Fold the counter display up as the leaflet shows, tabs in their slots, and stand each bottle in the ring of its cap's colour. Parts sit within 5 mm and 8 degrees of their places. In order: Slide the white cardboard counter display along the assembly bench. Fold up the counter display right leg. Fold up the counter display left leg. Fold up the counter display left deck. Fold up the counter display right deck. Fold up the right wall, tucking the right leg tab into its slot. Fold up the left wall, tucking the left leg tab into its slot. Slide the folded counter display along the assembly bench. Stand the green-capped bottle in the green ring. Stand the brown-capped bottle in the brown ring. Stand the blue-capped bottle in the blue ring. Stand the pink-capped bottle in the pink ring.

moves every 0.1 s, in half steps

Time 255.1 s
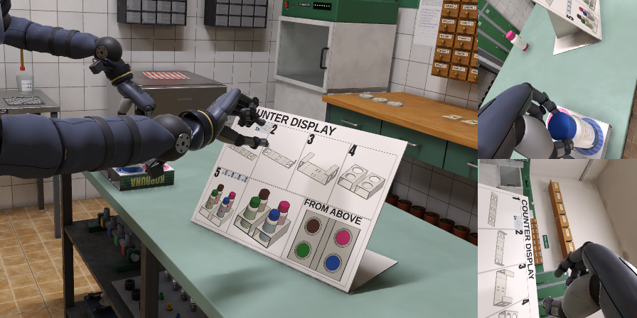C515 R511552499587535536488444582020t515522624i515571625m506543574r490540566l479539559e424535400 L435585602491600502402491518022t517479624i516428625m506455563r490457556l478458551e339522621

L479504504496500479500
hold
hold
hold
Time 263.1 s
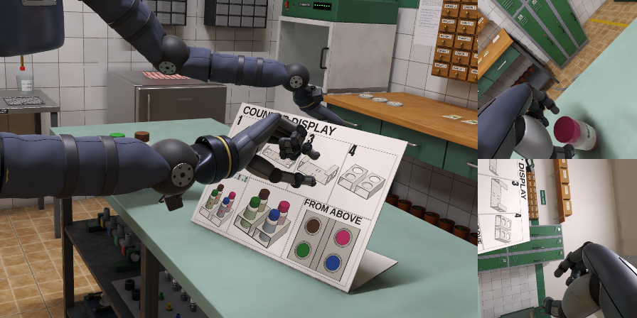C515 R528553450594535506515444581020t515522624i515571625m506543574r490540566l479539559e413534385 L561590599499600500405499470033t515487624i515420625m506456574r490460566l478461559e458531590

L498536500t501479497i502520497m500500497r500500497l501499498
Lt500497500i500505500m500501500r500500501l501500500
L500502500t500501500i500501500m500500501r500500501
Lt501486498i501516497m501500500r500499500l500501500
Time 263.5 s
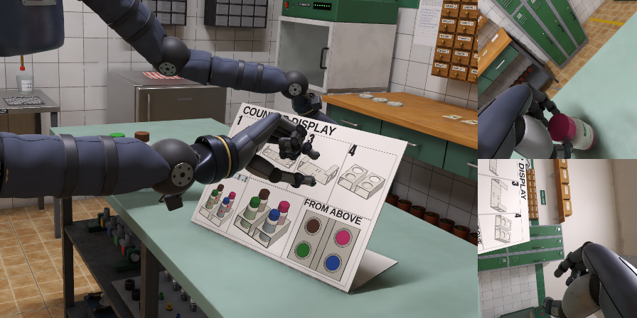C515 R528553450594535506515444581020t515522624i515571625m506543574r490540566l479539559e413534385 L561593599500600500405500470026t515482624i516426625m506457574r490460566l479461559e459531589

L500504500t503469492i504530491m500500497r500500497l500500497
L500504500t504462487i505536486
Lm500500497r500500497
Lt504461486i505537485m500500497r500500497l501499498
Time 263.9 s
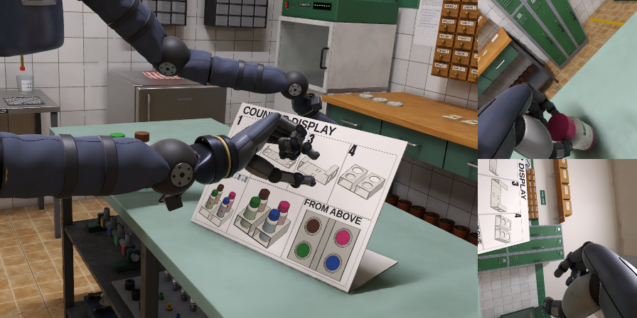C515 R528553450594535506515444581020t515522624i515571625m506543574r490540566l479539559e413534385 L561593599500600500405500470022t515480624i514428625m506457570r490460563l479461556e459531589

Lm500500497l501499498
Lm500500497r500500497l501499498
L500496500m500500497l500500498
L500458500m500500497r500499497l500500498
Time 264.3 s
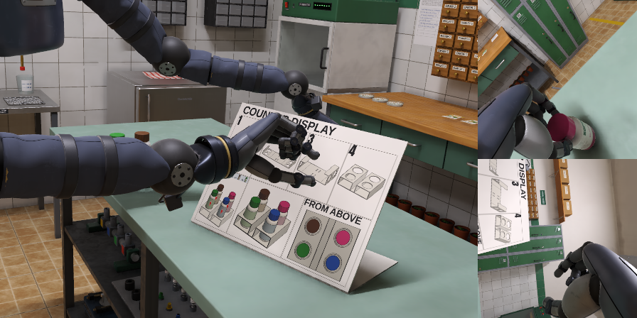C515 R528553450594535506515444581020t515522624i515571625m506543574r490540566l479539559e413534385 L561593599499600500405499470022t516480624i514428625m507457566r490460559l479460553e459531589

L496416500
L473406505498498502500t503461486m500499498l500499498
L441428510497494506500r499499499
L406462516495490510500
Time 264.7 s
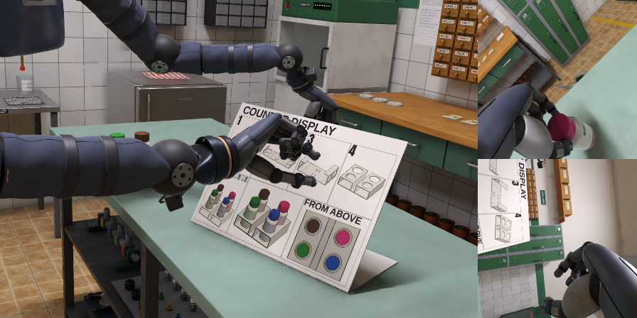C515 R528553449594535506515444581020t515522624i515571625m506543574r490540566l479539559e413534385 L553576600497600499406497467023t516480624i514428625m506456564r490459557l478459551e452531597

L379488522493488511500
L367500523493486513500t502461486m500499499r500499499l500499500
L363502520493486513500
L365502518493486513500e392486553
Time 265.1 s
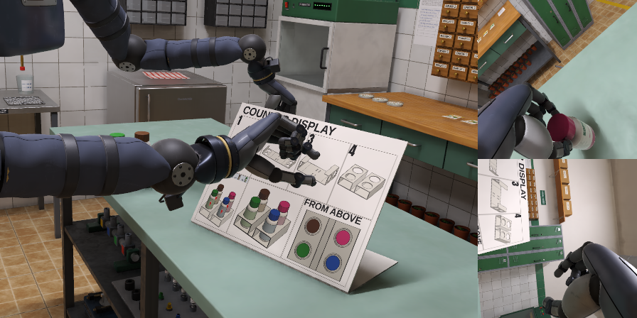C515 R528553450594535506515444581020t515522624i515571625m506543574r490540566l479539559e413534385 L524576605490599493410488458023t515480624i514428625m506455563r490458556l478458551e431533609

L365502518493486513500
L367502519493486513500
L367504519492486515500
L367504523492486515500
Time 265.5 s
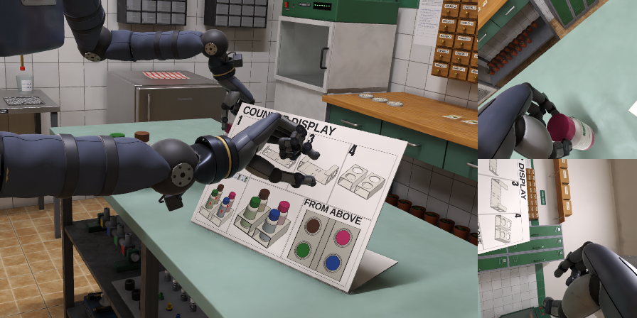C515 R528553450594535506515444581020t515522624i515571625m506543574r490540566l479539559e413534385 L496577609482597487416478450023t515480624i514428625m506455563r490458556l478458551e407529617

L365506524492486515500
L363508524493486513500
L363506522495486514500
L365504520495486514500
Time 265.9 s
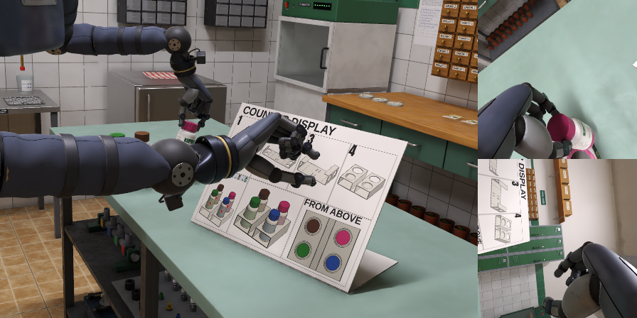C515 R528553450594535506515444581020t515522624i515571625m506543574r490540566l479539559e413534385 L471578613476595481423469444023t515480624i514428625m506455563r490458556l478458551e383526614

L376502517493486513500
L421500510495490510500
hold
L500500502
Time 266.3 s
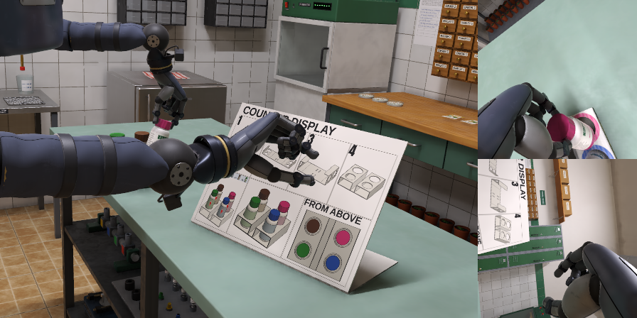C515 R528552450594534506515444581020t515522624i515571625m506543574r490540566l479539559e413534385 L453578615472593476429463440023t514480624i514428625m506455563r490458556l478458551e369523609

hold
hold
hold
L496498500
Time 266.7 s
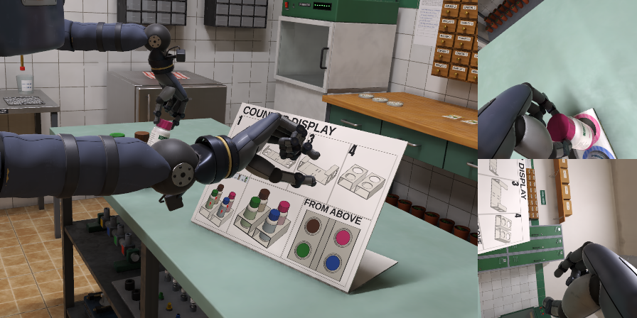C515 R528553450594535506515444581020t515522624i515571625m506543574r490540566l479539559e413534385 L454578615471593476429463440023t514480624i514428625m506455563r490458556l478458551e369523609

L496498500
hold
hold
hold
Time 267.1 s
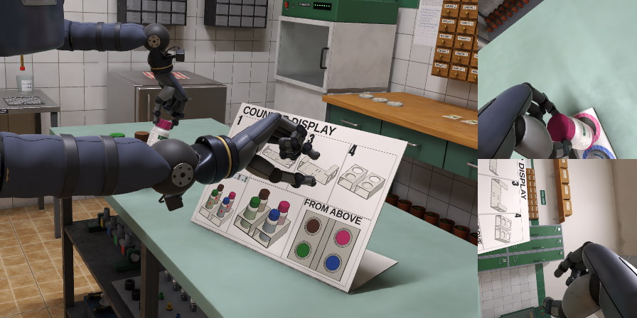C515 R528553450594535506515444581020t515522624i515571625m506543574r490540566l479539559e413534385 L453578615471593476429463440023t514480624i514428625m506455563r490458556l478458551e369523609

Lt502462486i507538485r500499499
L498506500
L498520502
L500526504
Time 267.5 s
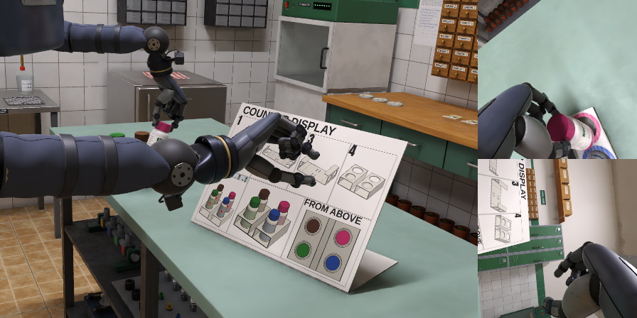C515 R528553450594535506515444581020t515522624i515571625m506543574r490540566l479539559e413534385 L453581615471593476430462440023t513479624i514428625m506455563r490457556l478458551e369524608

L504522504
L508514505
L511506507
L507504507505500494500
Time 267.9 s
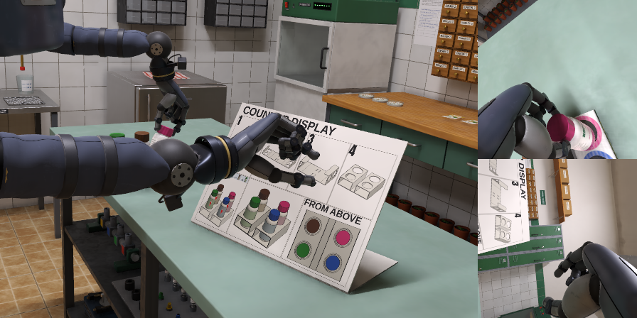C515 R528553449594535506515444581020t515522624i515571625m506543574r490540566l479539559e413534385 L455583617472593476429463440023t512479624i514428625m506455563r490457556l478458551e370525609

L498502500511500487500
L485500486518500478500
L474500475525500470500t505462486
L469502473527500471500
